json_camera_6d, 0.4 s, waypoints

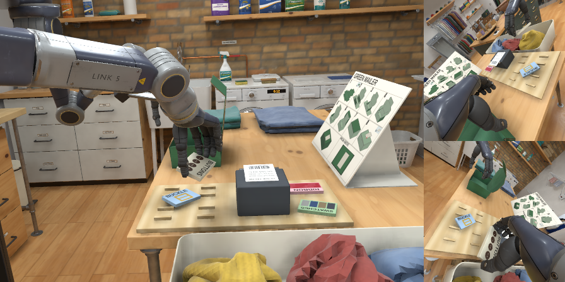R -37 40 777, 8 92 38, 33 -38 86, 77, tips 16 1 125, 22 96 125, 4 91 125, -12 88 121, -27 90 109. L -126 -57 1108, 14 97 21, -82 0 57, 75, tips 15 -2 124, 21 -92 125, 4 -91 126, -12 -92 121, -28 -94 108. Base. Camera 1283, -5 -96 -28
{"right": {"position": [-0.037, 0.040, 0.777], "rotation": [-0.939, -0.055, 0.339, 0.333, -0.384, 0.861], "gripper": 0.077, "thumb": [0.016, 0.001, 0.125], "index": [0.022, 0.096, 0.125], "middle": [0.004, 0.091, 0.125], "ring": [-0.012, 0.088, 0.121], "little": [-0.027, 0.090, 0.109]}, "left": {"position": [-0.126, -0.057, 1.108], "rotation": [-0.556, 0.253, -0.792, -0.819, -0.004, 0.574], "gripper": 0.075, "thumb": [0.015, -0.002, 0.124], "index": [0.021, -0.092, 0.125], "middle": [0.004, -0.091, 0.126], "ring": [-0.012, -0.092, 0.121], "little": [-0.028, -0.094, 0.108]}, "base": [0.000, 0.000, 0.000]}

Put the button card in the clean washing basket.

{"right": {"position": [-0.066, 0.033, 0.703], "rotation": [-0.817, -0.126, 0.563, 0.558, -0.419, 0.716], "gripper": 0.063, "thumb": [0.016, 0.018, 0.125], "index": [0.021, 0.082, 0.126], "middle": [0.005, 0.090, 0.125], "ring": [-0.012, 0.088, 0.121], "little": [-0.028, 0.090, 0.109]}, "left": {"position": [-0.102, -0.001, 1.039], "rotation": [-0.618, 0.233, -0.751, -0.782, -0.085, 0.617], "gripper": 0.075, "thumb": [0.015, -0.001, 0.124], "index": [0.021, -0.092, 0.125], "middle": [0.004, -0.091, 0.126], "ring": [-0.012, -0.092, 0.122], "little": [-0.027, -0.093, 0.108]}, "base": [0.000, 0.000, 0.000]}
